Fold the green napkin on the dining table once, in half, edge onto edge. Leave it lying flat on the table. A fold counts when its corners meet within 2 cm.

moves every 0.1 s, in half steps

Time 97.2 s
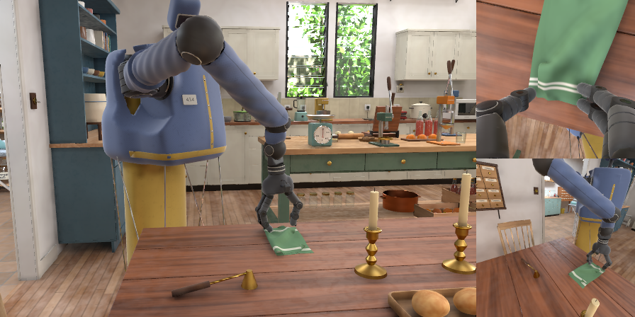C509 R532605581509600502404509475072t500454677i515547678m485550677e472462504

R493502495504500484500m500495501
R493504495503500488500t500504500i500495500m500495501
R495506496502500490500m500495501
R495506496503500493500t500505500i500495500m500495501
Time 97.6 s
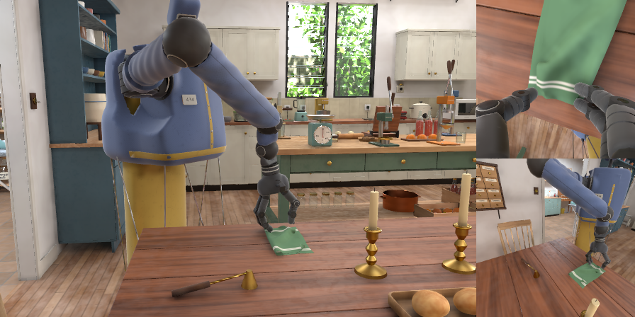C509 R531604580517598504405517475064t500457677i515542678m485545678e465464500

R493508495503500493500t500503500m500495500
R493508495t500505500i500495500m500495500
R493508495500500496500m500496500
R495508496t500505500i500495500m500496501
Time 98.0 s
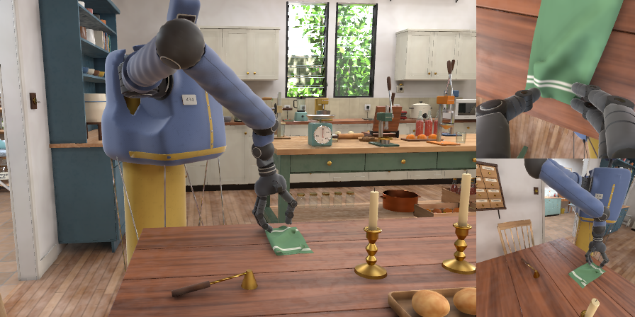C509 R530605580520598505405521475054t500462677i515537678m485539677e461465498

R495508496m500496501
R495508496t500505500i500495500m500496501
R495508496m500496501
R495508496t500503499m500498500
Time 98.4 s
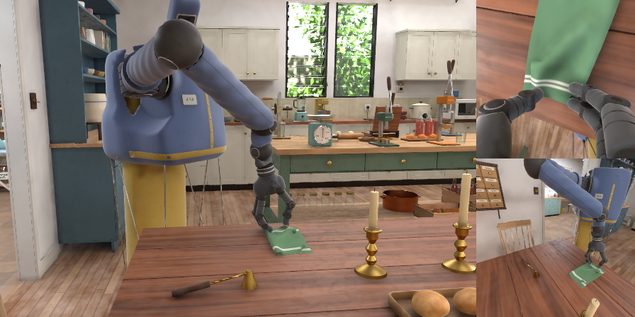C509 R528605579520598505405521475042t500467677i515532678m485532678e460466497

R497508497500500500500t500510498i500492499m500493499
R499508497500500504500t500502500i500499500m500499500
R501510498498500510500t500508498i500494498m500494499
R503510499497500514500t500509498i500493498m500492499
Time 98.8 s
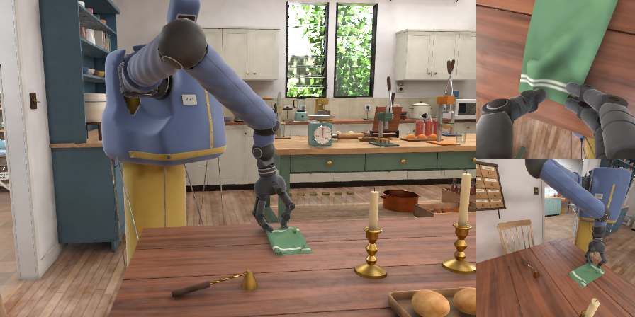C509 R528606579515599504404516475029t500474675i515526677m485527676e462465498

R504510500495500517500t500506498i500495499m500495499
R505508498495500517500t500495501i500503501m500503501
R507506498496500516500t500488503i500509502m500509502
R505508498495502513500i500508502
